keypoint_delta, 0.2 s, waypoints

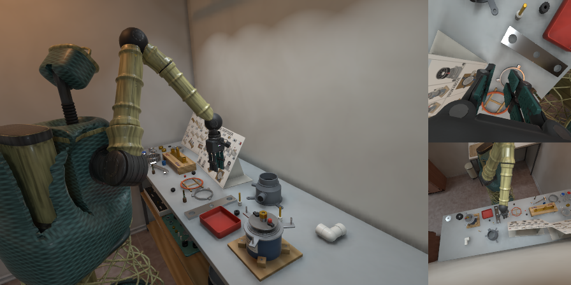R -22 512 1140, 1 100 -1, -73 0 -68, 30. Base. Camera 667, -2 32 95, 100 7 0

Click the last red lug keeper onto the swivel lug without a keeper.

R401510609498500502498500502 B500500500
